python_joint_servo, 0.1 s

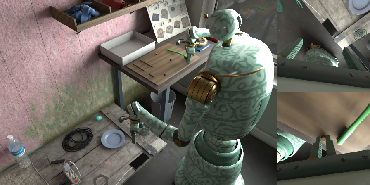R joints 68 66 -60 126 118 -118 59, 414 -297 847, -1 0 -100, 59 -81 -1, 13. L joints 14 6 4 102 54 -131 73, 422 292 630, 0 0 -100, 47 -88 0, 110. Torso joints 229. Base. Camera -139 991 1746, 46 -60 -66, -80 -61 0
right.servo_j([1.181, 1.160, -1.046, 2.200, 2.055, -2.058, 1.027])
right.gripper.move(0.013)
left.servo_j([0.246, 0.105, 0.066, 1.787, 0.938, -2.287, 1.278])
left.gripper.move(0.110)
torso.move(0.229)
base.move(0.000, 0.000, 0.000)

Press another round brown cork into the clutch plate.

right.servo_j([1.214, 1.167, -1.047, 2.208, 2.098, -2.082, 1.046])
right.gripper.move(0.007)
